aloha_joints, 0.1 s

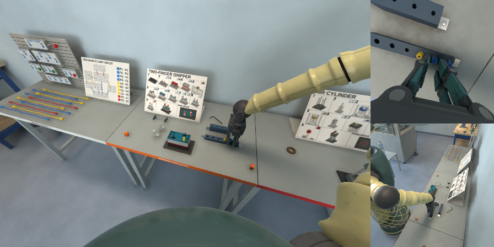R joints 131 43 19 120 100 43 77, 612 -324 51, 1 0 -100, -39 -92 0, 22. Torso joints 705. Base. Head -6 45. Camera 131 -10 705, 70 -7 -71, -11 -99 0
[2.286, 0.752, 0.327, 2.098, 1.750, 0.744, 1.343, 0.19, 0.705, 0.000, 0.000, 0.000, -0.106, 0.790]

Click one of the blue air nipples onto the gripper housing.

[2.275, 0.742, 0.326, 2.095, 1.740, 0.739, 1.355, 0.19, 0.705, 0.000, 0.000, 0.000, -0.105, 0.790]
